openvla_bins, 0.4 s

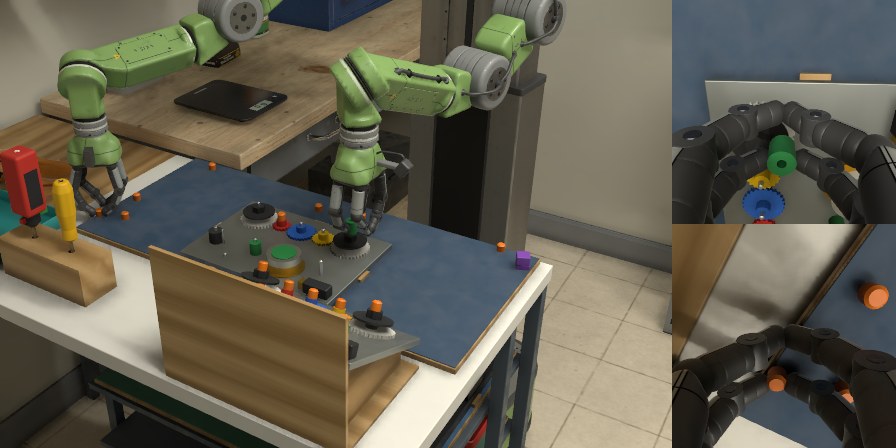R -435 -36 1594, 1 87 50, 100 -3 3, 0, tips 18 -5 146, 18 6 146, -18 7 146, -18 -18 146. L 38 1 1392, 1 86 51, -54 44 -72, 0, tips 18 5 146, 18 -6 146, -18 -16 147, -18 14 146. Base. Camera 793, -1 -86 -50

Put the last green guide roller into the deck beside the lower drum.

128 128 128 128 128 128 0 128 128 128 128 128 128 128 128 128 128 128 128 94 152 100 128 128 128 0 128 128 128 128 128 128 128 128 128 128 128 128 128 128 128
